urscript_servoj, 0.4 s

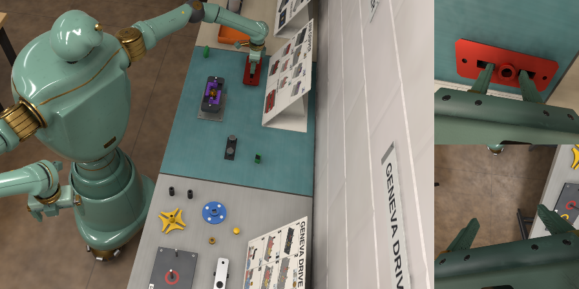R joints 140 73 -112 121 -114 125 -135, 370 -344 278, 0 0 -100, 65 76 0, 110. L joints 108 88 -126 55 130 -82 18, 309 733 41, 0 -1 -100, -51 86 -1, 49. Torso joints 327. Base. Camera 1026 -502 1407, -34 47 -82, 78 63 4
servoj([2.4407, 1.2795, -1.9530, 2.1197, -1.9902, 2.1782, -2.3626]) # right
rq_move(0) # right
servoj([1.8799, 1.5352, -2.2052, 0.9672, 2.2613, -1.4288, 0.3169]) # left
rq_move(141) # left
set_torso([0.327])
set_base([0.000, 0.000, 0.0000])

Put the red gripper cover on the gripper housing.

servoj([1.8597, 1.5228, -2.2160, 0.9560, 2.2732, -1.4037, 0.2970]) # left
set_base([0.000, 0.000, 0.0003])
